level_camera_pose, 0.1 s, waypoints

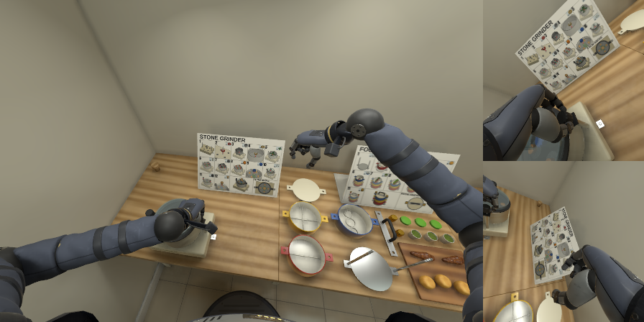R 200 454 402, 0 100 0, -71 0 70, 27, tips 14 18 124, 15 75 126, 6 44 74, -10 40 66, -22 39 60. L -151 639 278, 0 100 1, -14 1 -99, 10, tips 16 -30 124, 15 -66 125, 7 -44 65, -10 -42 58, -21 -41 53. Base. Head 0 49. Camera 830, 0 75 66, 100 0 0
R550613350500600500429500570027t500500500i500500500m500500500r500500500l500500500 L462660320500600501486501401010t500500500i500500500m500500500r500500500l500500500 B500500500 E500500

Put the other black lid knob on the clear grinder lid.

R550614350500600500428500570026t499499500l500500499 L462660320500600500485500401000t500495499i501505499m499500500r500500499 E499500
